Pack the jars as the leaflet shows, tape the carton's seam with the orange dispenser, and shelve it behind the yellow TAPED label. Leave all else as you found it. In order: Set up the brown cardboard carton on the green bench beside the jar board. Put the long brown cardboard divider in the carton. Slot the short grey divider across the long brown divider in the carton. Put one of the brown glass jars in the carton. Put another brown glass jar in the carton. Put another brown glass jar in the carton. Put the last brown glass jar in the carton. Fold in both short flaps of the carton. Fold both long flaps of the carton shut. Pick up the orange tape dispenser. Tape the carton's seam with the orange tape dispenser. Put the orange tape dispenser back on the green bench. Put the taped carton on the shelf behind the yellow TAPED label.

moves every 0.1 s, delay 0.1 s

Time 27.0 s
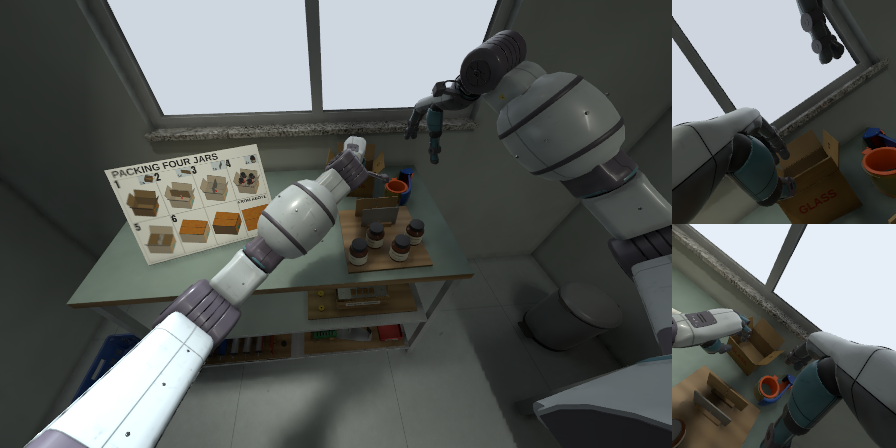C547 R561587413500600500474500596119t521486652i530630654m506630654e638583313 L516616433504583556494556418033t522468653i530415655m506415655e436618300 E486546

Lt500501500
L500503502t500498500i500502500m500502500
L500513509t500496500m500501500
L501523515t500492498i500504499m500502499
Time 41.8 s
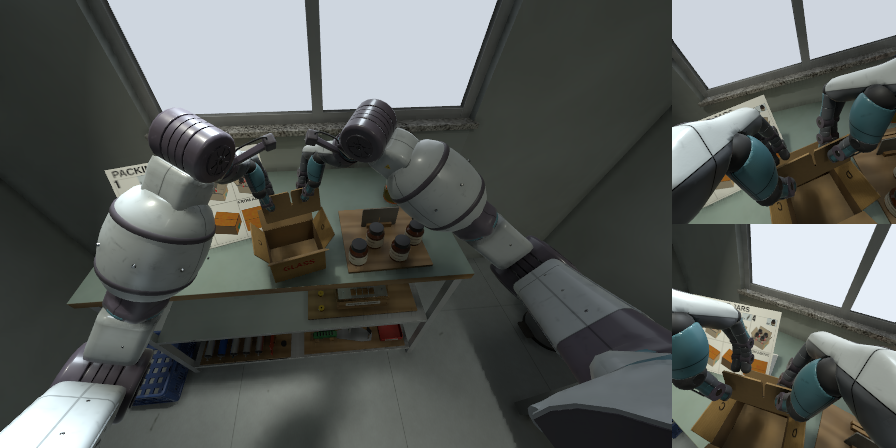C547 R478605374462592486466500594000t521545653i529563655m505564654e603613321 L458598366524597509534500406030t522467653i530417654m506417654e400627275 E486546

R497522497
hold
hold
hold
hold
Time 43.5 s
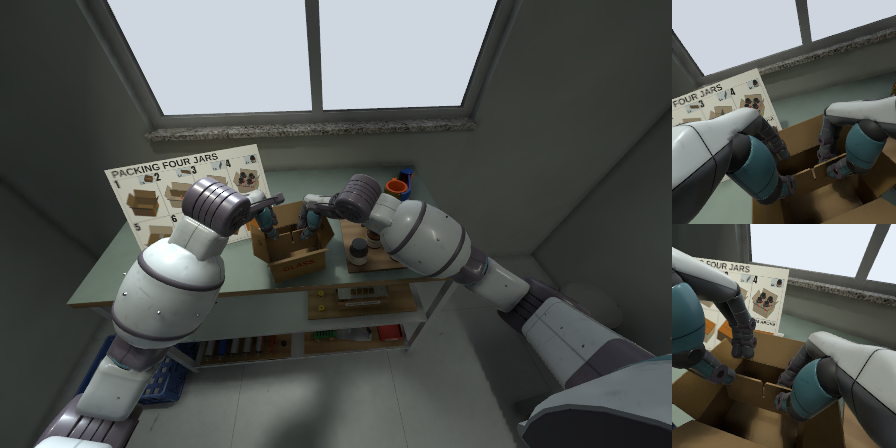C547 R476639373459590487467499595000t521545653i529563655m505564654e607625307 L456628365522597513536504407024t522463653i529419654m506418654e398639254 E486546

R500508501 L499528500t500496499i500502499m500502499
R500504500 L500523499t500499500i500502500m500502500
L501517499i500500501m500500501
L501513499t500497499i500501500m500501500
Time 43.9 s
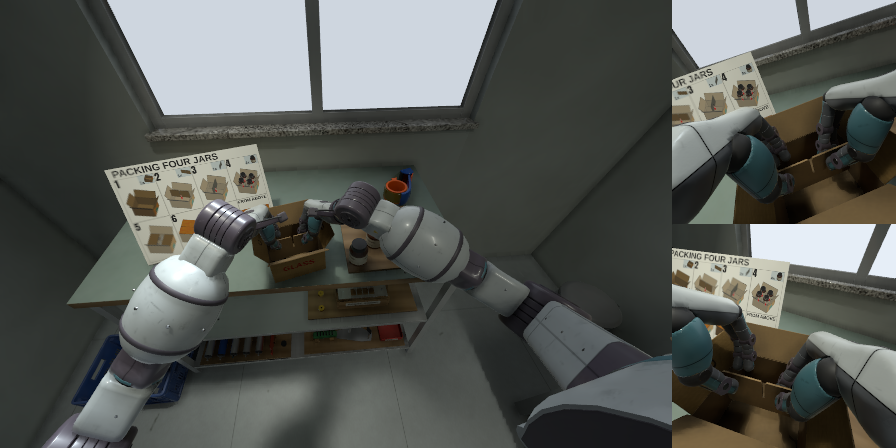C547 R476641373459590487468499595000t521545653i529563655m505564654e607626306 L456638365522597513536504407022t522462653i530420654m506420654e398642248 E486546

L501508500t500500501i500501500m500501500
Lt500499500m500501500
Lt500497500i500503500m500502500
Lt500501500i500501500m500501500
Lt500500501m500501500
Lt500497500i500503500m500504500
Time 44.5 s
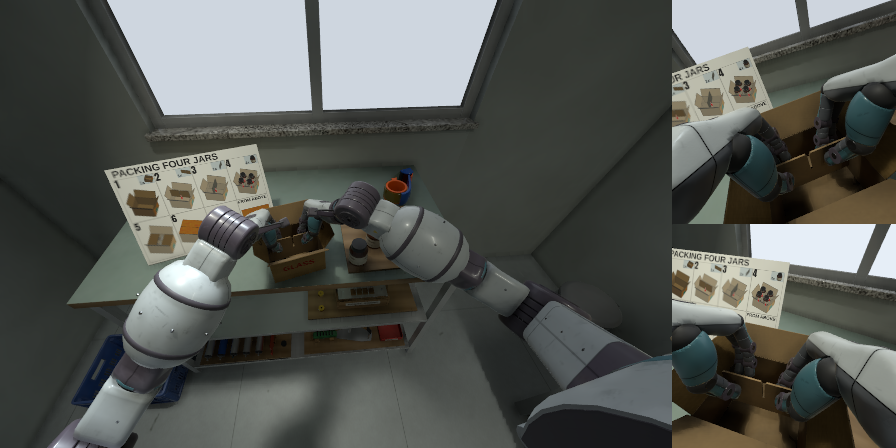C547 R476641373459590487468499595000t521545653i529563655m505564654e607626306 L456640365522597513536504407018t521461653i530422654m506422654e398642247 E486546

Lt500496500
Lt500495500i500504500m500505500
Lt500496500i500504500m500505500
Lt500496500i500504500m500505500
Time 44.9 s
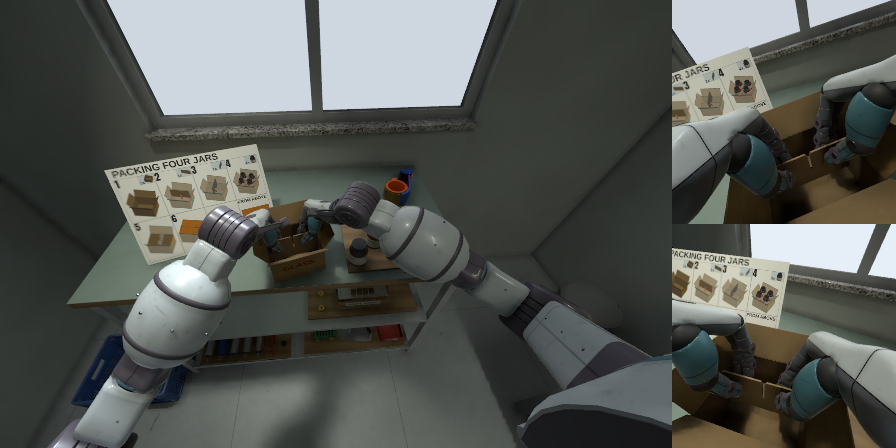C547 R476641373459590487468499595000t521545653i529563655m505564654e607626306 L456640365522597513536504407009t522456653i530426654m506427654e398642247 E486546

Lt500496500i500504500m500505500
Rt500512496m501497499 Lt500496500i500504500m500505500
Lt500496500i500504500m500505500
Lt499500500i500504500m500502500
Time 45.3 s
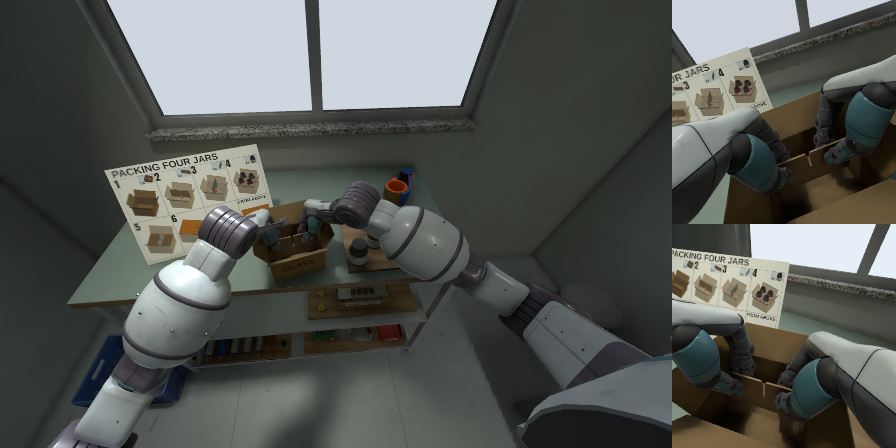C547 R476641373459590487468499595000t521545653i529564655m506564654e607626306 L456640365522597513536504407001t522453654i530432654m506432655e398642247 E486546

Li500504500m500500499
Lt500495498i500501499m500502499
Lt501490497i500502499m500503499
Lt501485495i500505497m500504498
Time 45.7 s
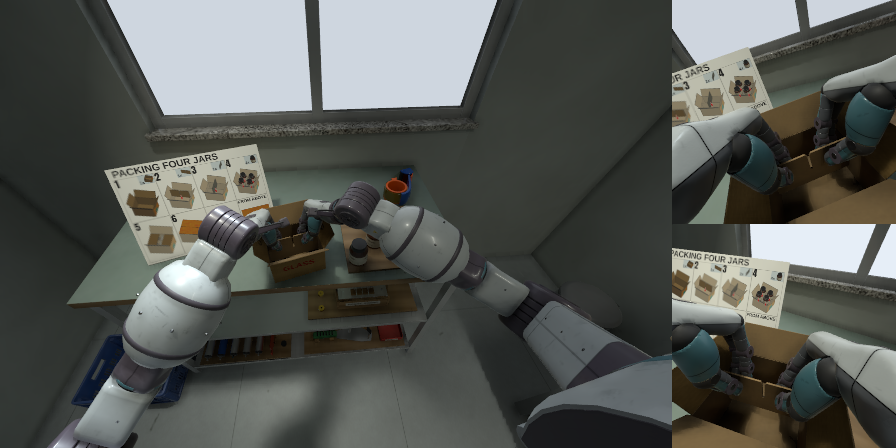C547 R476641373459590487468499595000t521545653i529564655m506564654e607626306 L456640365522597513536504407000t521453653i530432654m506433655e398642247 E486546

Lm500505498
Lt501488496
Rt500509498i500493498m500498500
Rt500503499i500498499m500499500
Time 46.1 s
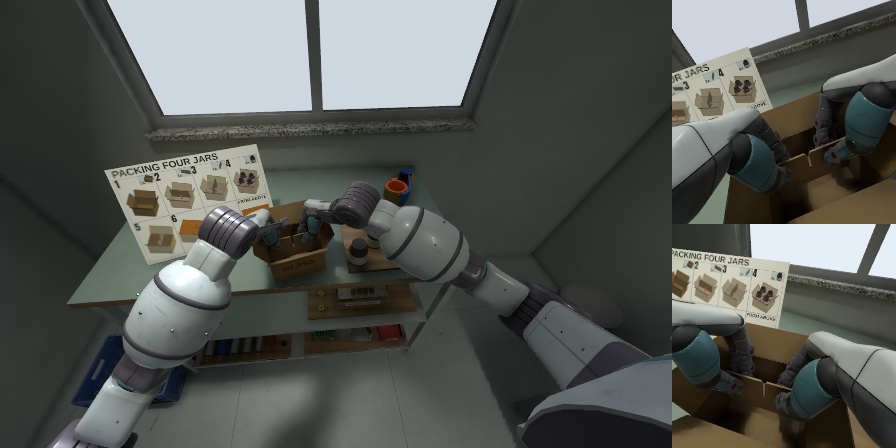C547 R476641373459590487468499595000t521545653i529564655m506564654e607626306 L457640365522597513536504407000t521452653i530433654m505433654e398642247 E486546

Rt500499500i500500499m500500499
Ri500501500m500501500
Rt500499500i500501500m500501500
Ri500501500m500502500
Rt500497500i500503500m500504500
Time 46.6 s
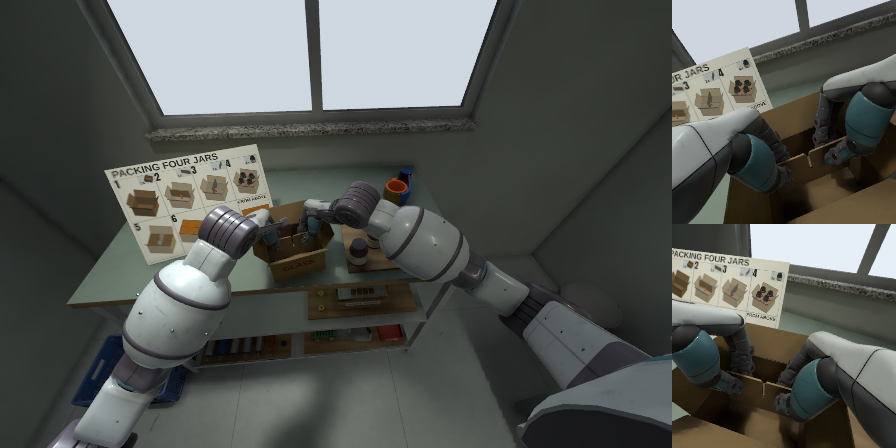C547 R476641373459590487468499595001t521544653i530566655m506566655e607626306 L456640365522597513536504407000t521452653i530433654m505433655e398642247 E486546

Rt500493500i500509499m500509500
Rt500490500i500516499m500512500
Ri500513500m500511500
Rt500496500i500507500
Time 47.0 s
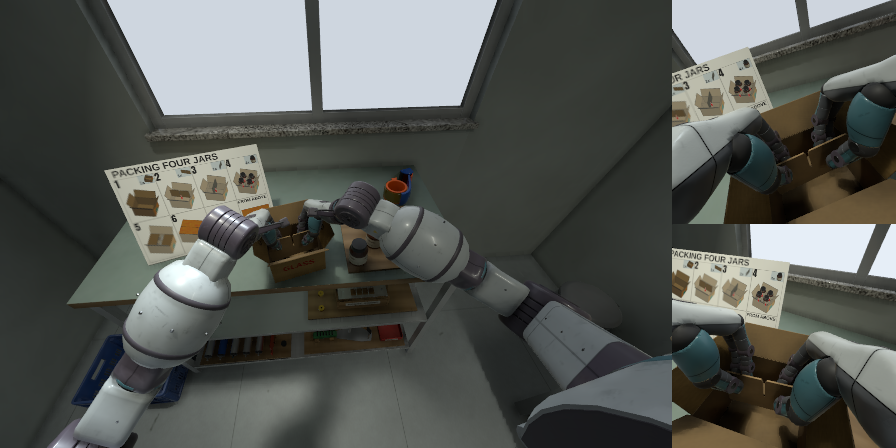C547 R476641373459590487468499595019t521536653i530577654m506576654e607626306 L456640365522597513536504407000t522451653i530432654m505433654e398642247 E486546

hold
Rt500501500
Rt500502500
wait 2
R500498500
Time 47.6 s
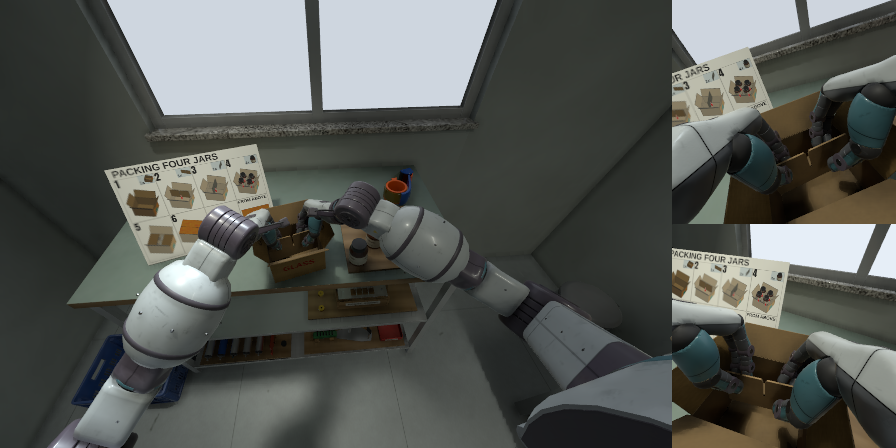C547 R476641373459590487468499595024t521535653i530580654m506580655e607626306 L456640365522597513536504407000t522451653i530432654m505433654e398642247 E486546

R501487500
R501473501e498494509
R500459501e495490515
R500454501e494486519
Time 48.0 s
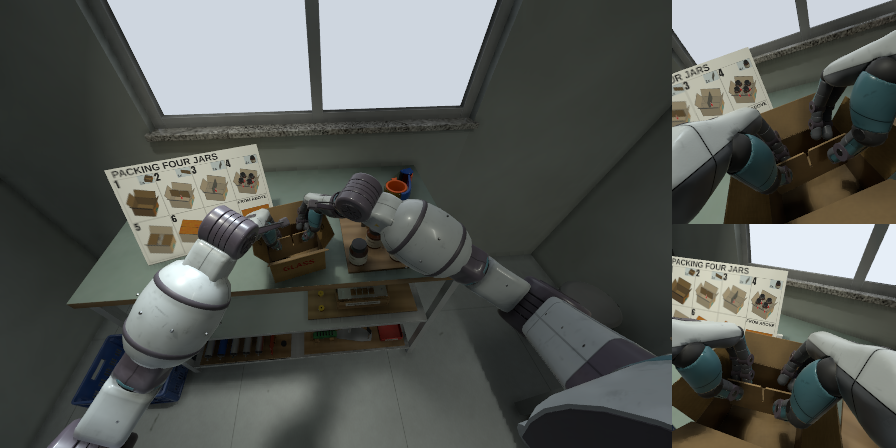C547 R476631373459590487468499595024t521536653i530580654m506580655e606623310 L456640365522597513536504407000t522451653i530432654m505433654e398642247 E486546

R507455504500501499500
R517464507500501497500t500499500
R529479513501502492500
R539492519502503489500i500501500m500501500 Lm501505497
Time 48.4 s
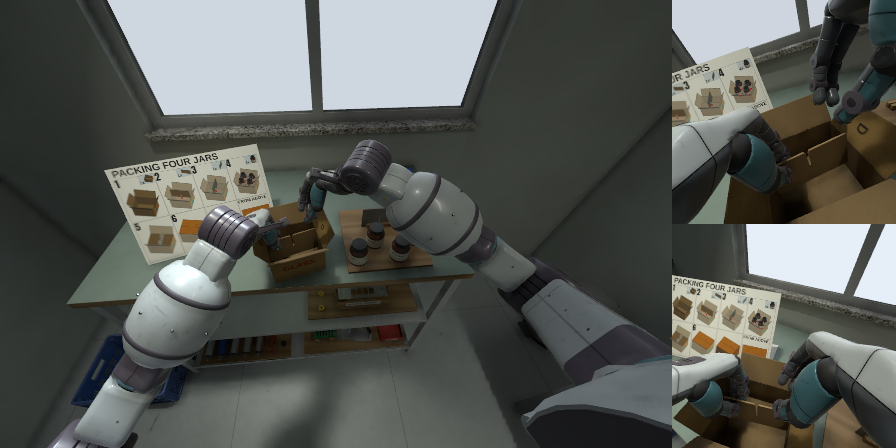C547 R485616378466593490470500595025t521535653i530580654m506580655e608615316 L457640365522597513536504407000t522451653i530432654m505433654e398642247 E486546

R546503522502504487500e521481501 L500500500
R550508522502504486500t500499500e523483498
R551509523503504486500m500501500e523483497
R552509524503505486500i500501500e523482496
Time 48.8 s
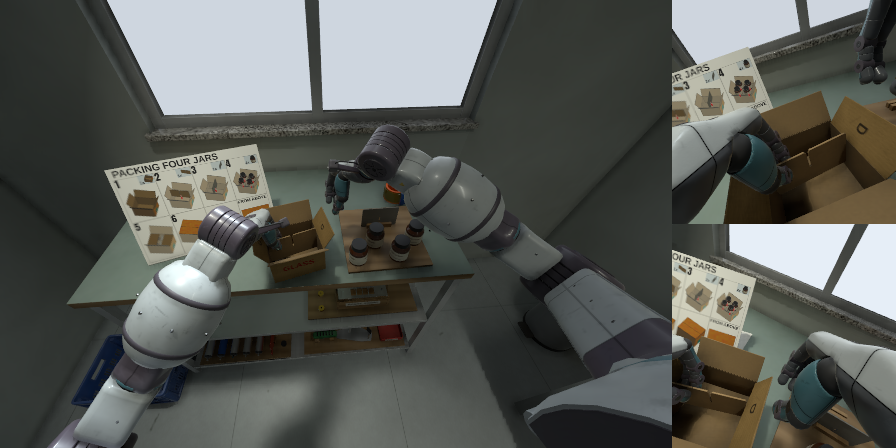C547 R504619386481598494475501597026t521534653i530581654m506581655e618607316 L456640365522597513536504407000t522451653i530432654m506434654e398642247 E486546

R552508525503505487500e521482496
R552509525503504486500t500499500m500501500e520482496
R552511524503504486500e518484495
R552509524503505487500i500501500m500501500e517485495
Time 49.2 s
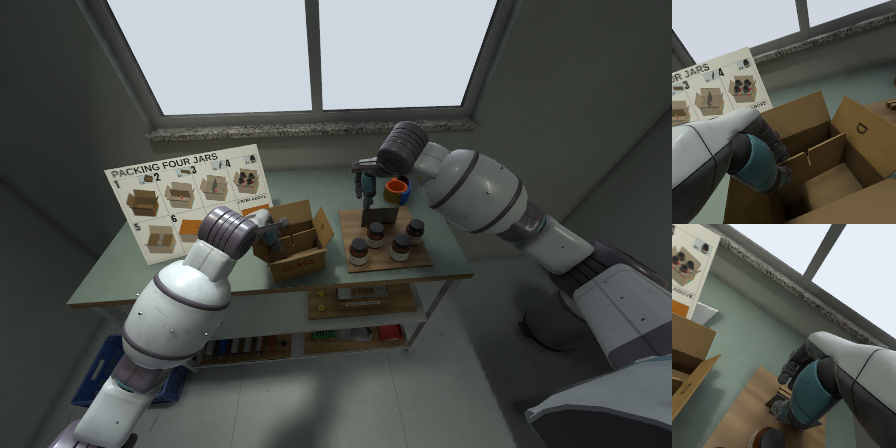C547 R530623399503600500483501598028t521533653i530582654m506583655e627600314 L456640365522597513536504407000t522451653i530432654m506434654e398642247 E486546

R552509523503505487500e516486495
R549509520502504487500e514488495
R531504513502502491500
hold
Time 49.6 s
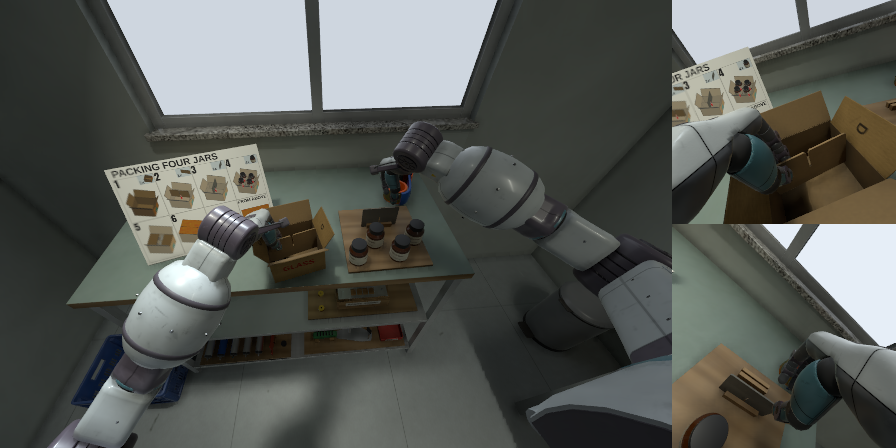C547 R546626406516599502487500599029t521533653i530583654m506583655e632595312 L456640365522597513536504407000t522451653i530432654m506434654e398642247 E486546

R500500500
hold
hold
hold
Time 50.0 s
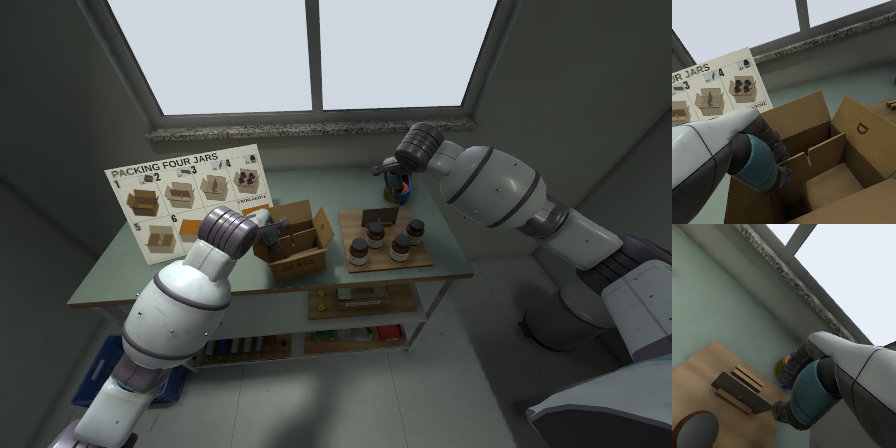C547 R547625406517598503487500599029t521533653i530583654m506583655e633595312 L456640365522597513536504407000t522451653i530432654m506434654e398642247 E486546

R500516500i500501500
R499530501t501505499i500499500m500498499
R499537502t500501500i500500501m500498500
R499532502t500503500i500497500m500496500
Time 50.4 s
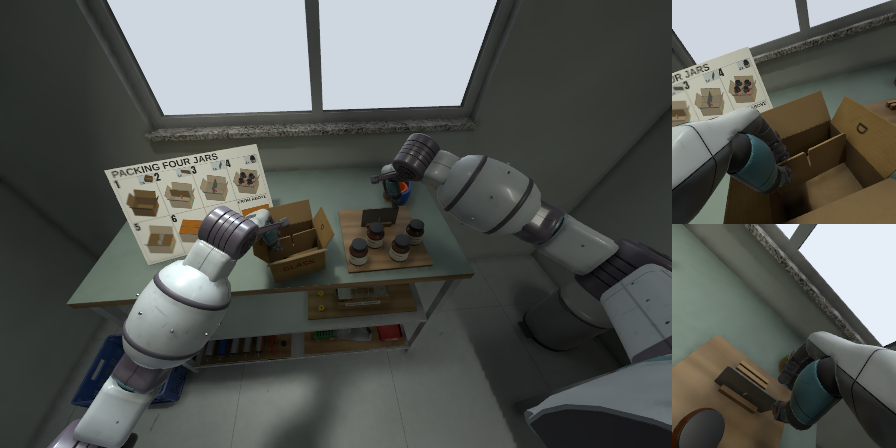C547 R547635407517598502487500599026t521536653i530583654m506582654e632598310 L456640365522597513536504407000t522451653i530432654m506434654e398642247 E486546

R499525501t500502500i500496500
R500518500500499500500i500497499m500499499
R500509500t501510498i500493499m500497499
Rt500500501i500499500m500497500
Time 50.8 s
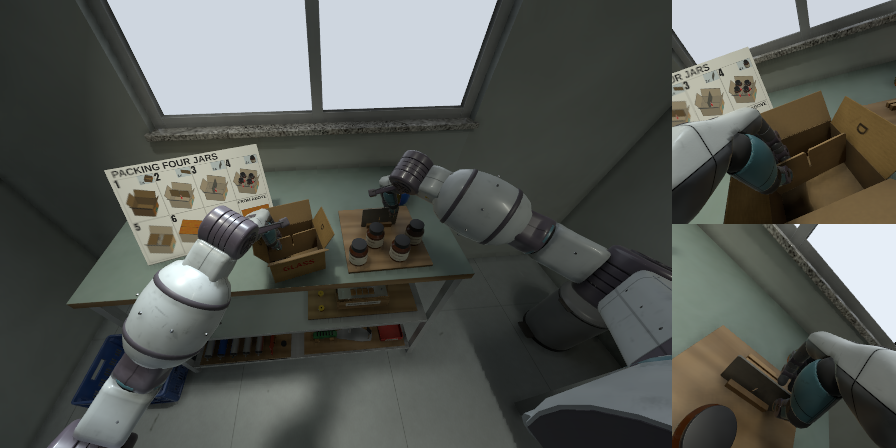C547 R547643407518598502487500599019t522539652i530579654m506579654e632600309 L456640365522597513536504407000t522451653i530432654m506434654e398642247 E486546

Rt500501501i500497501
Rt499500501i500498501m500497501
Rt500504500i500496500m500496500
Rt500505500i500494500m500495500
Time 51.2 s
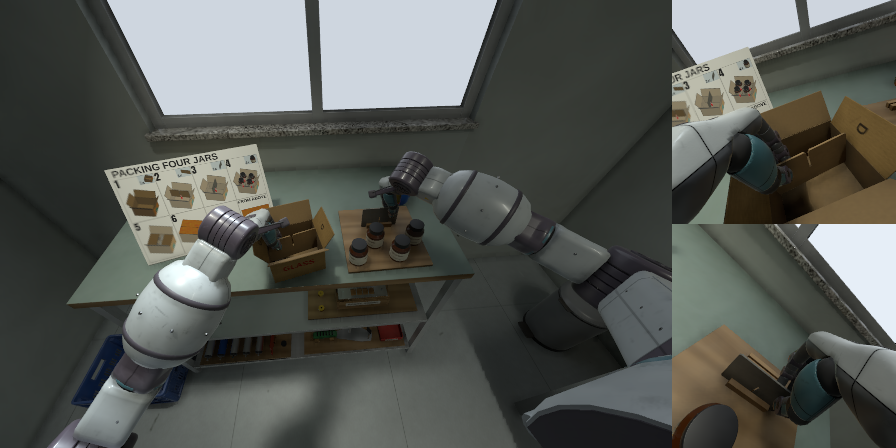C547 R546643407517598502486500599012t521542653i530574655m506574654e632600309 L456640365522597513536504407000t522451653i530432654m506434654e398642247 E486546

Rt500504500i500495500m500495500
Rt500504500i500495500m500495500
Rt500504500i500494500m500495500
Rt500504500i500494500m500495500
